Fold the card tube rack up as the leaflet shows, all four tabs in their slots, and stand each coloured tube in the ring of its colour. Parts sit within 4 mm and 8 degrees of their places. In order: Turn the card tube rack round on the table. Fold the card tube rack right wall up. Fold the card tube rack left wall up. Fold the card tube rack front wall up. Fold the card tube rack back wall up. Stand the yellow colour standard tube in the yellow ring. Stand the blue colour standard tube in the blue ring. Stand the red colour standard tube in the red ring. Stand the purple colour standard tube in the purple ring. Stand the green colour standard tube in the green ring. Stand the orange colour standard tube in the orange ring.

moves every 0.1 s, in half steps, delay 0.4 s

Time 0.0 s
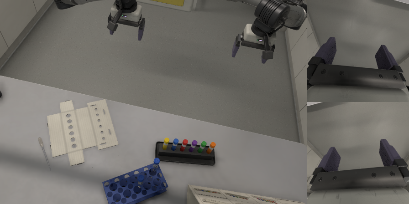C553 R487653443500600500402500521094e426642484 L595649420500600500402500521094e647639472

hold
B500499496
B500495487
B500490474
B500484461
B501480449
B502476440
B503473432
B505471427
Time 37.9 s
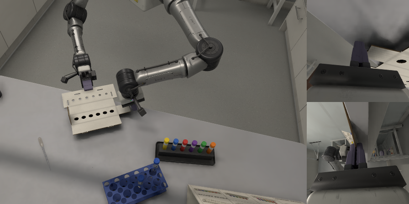C553 R446729434531499405500600499002e411719556 L497725412517598506407518469000e566665436

L497488503
L494484504
L491478505
L487474506498500506500
L483470504496500511500
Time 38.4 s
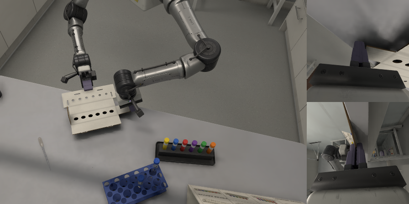C553 R445729434531499405500600499002e411719556 L495725411517598506407518469000e563665435

L479470504496500516500
R501508503 L475470503494500519500
L472474500495500517500
L471480497495500513500
L470488494496500509500
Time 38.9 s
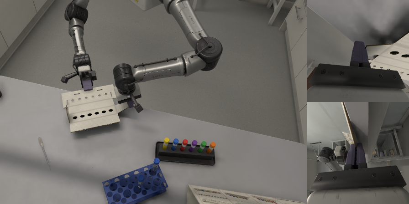C553 R445729434529499404500600499002e412720557 L493719412512599504406513468000e564664435

L471498491
L481502493
L494502500
hold
hold
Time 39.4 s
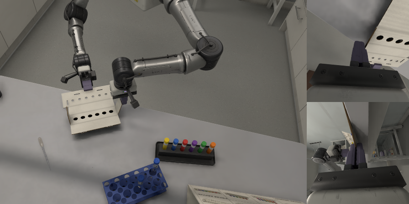C553 R445729434530499405500600499002e411719556 L485713411500600500405500468000e564663435

hold
L486506492
L472510483
L467514480
L470520479
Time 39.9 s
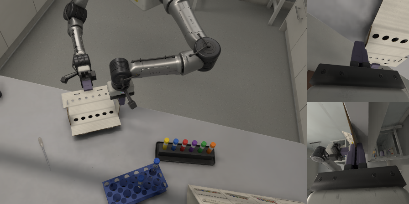C553 R445729434531499405500600499002e411719556 L484713410500600500405500468000e562664434

L473530481
L474538483
L479540487e474512494
L487540490
L493532495
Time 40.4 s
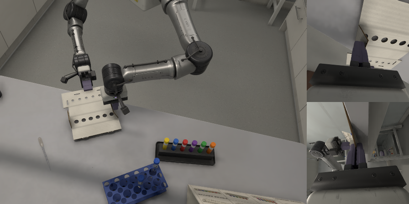C553 R445729434531499405500600499002e411719556 L477717406500600500405500468000e555667432

L497524501
L499514502
hold
hold
hold
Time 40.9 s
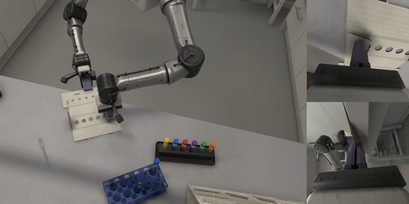C553 R445729434531499405500600499002e411719556 L472726403500600500405500468000e549671431

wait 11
L501498503
L504474506
L509444510500500500534
L515426512
L519424512
L521440513
L522462511
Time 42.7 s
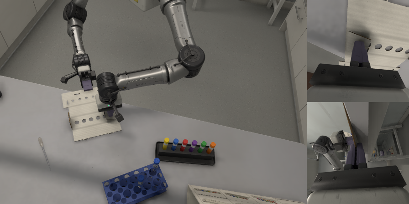C553 R445729434531499405500600499002e411719556 L472723403500600500405500468000e549671431

L518482509
L515496506
hold
R501508503504500500515 L504506501
R501508503504500500510 L500524500
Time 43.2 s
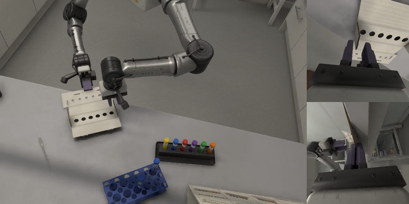C553 R445729434531499405500600499002e411719556 L477708406500600500405500468028e555665432

L500542500
L502550501
L502546501500500500486
R502500501500500500500 L500532500
L498516499
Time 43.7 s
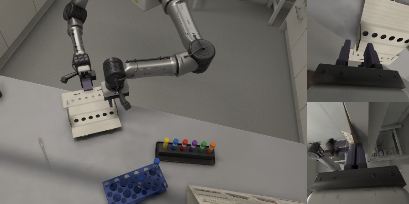C553 R445729434531500405500600500002e411719556 L479711406500600500405500468034e556665432

L500506500
hold
hold
L499500502500500500480
hold
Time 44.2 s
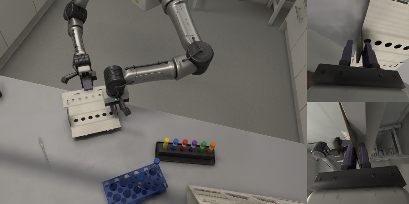C553 R446730434531500405500600500012e411719556 L479719406500600500405500468021e556668433

hold
hold
hold
hold
R500502500500500500488 L500500500500500500518
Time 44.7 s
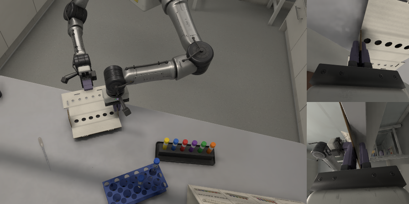C553 R446730434531500405500600500012e411719556 L479720407500600500405500468003e556668433

hold
hold
hold
hold
hold
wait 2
